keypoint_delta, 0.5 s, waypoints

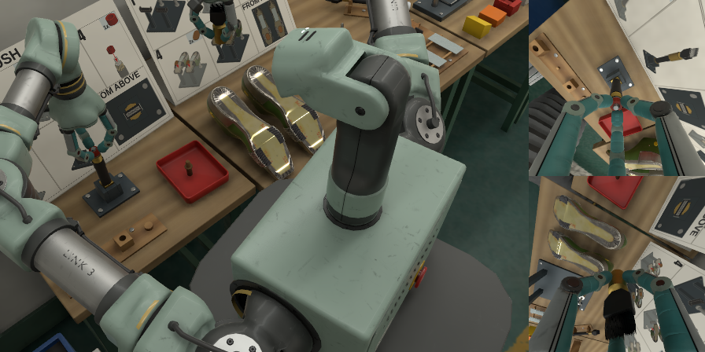R -98 655 904, 0 100 1, -64 -1 77, 21, tips 0 -16 147, 15 9 146, -18 10 147. L -333 744 666, 1 100 0, -68 0 73, 14, tips 0 15 146, 14 -7 146, -13 -7 147. Base. Camera 895, -1 78 62, 100 1 0

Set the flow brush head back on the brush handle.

R500500500491500512510500489t499502499i494500498m510495496 L500502500510499489491499510t500498499i498502499m503502499
